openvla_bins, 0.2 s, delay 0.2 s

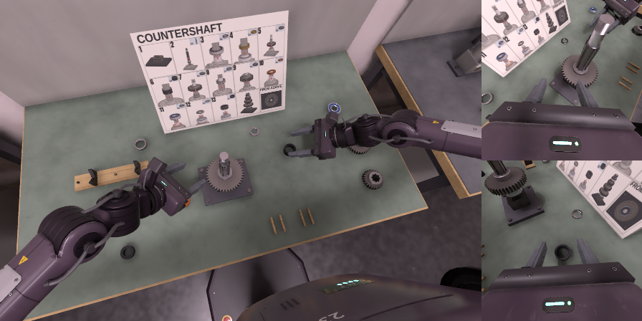R 165 -51 744, -79 12 61, 14 -92 36, 61. L -126 37 610, 45 -28 85, 76 62 -19, 60. Base. Camera 1577, 5 -35 -94

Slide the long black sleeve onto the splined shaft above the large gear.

128 130 132 128 128 128 136 98 116 128 121 116 108 140 128 128 128
